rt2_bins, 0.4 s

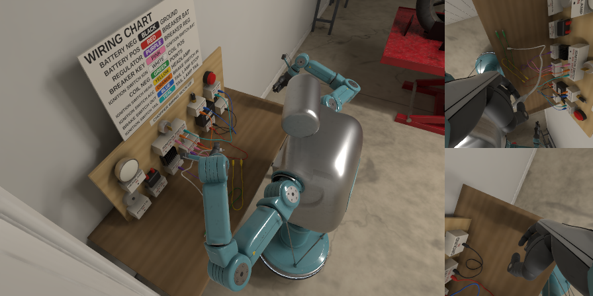R 393 -457 967, 44 80 -41, 9 -49 -87, 10, tips 17 29 107, 18 65 108, 7 43 74. L 327 237 1254, 43 -89 -17, 12 -13 98, 1, tips 18 -35 106, 19 -57 107, 6 -44 63. Base. Camera 15 678 1927, 35 -52 -78, -87 -49 -6

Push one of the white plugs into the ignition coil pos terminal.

0 128 128 128 128 128 128 228 128 128 128 128 128 128 128 128 128 131 132 140 127 127 141 255 128 128 128 128 129 127 128 127 128 128 128 128
